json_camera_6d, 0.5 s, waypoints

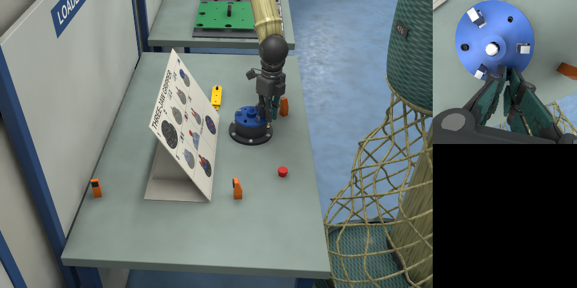R 169 -100 1472, 0 77 64, 75 -42 51, 9. Base. Camera 944, 0 -77 -63
{"arm": {"position": [0.169, -0.100, 1.472], "rotation": [-0.657, -0.480, 0.581, 0.754, -0.419, 0.505], "gripper": 0.009}, "base": [0.000, 0.000, 0.000]}

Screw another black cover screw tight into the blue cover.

{"arm": {"position": [0.167, -0.099, 1.471], "rotation": [-0.587, -0.514, 0.626, 0.810, -0.372, 0.454], "gripper": 0.000}, "base": [0.000, 0.000, 0.000]}
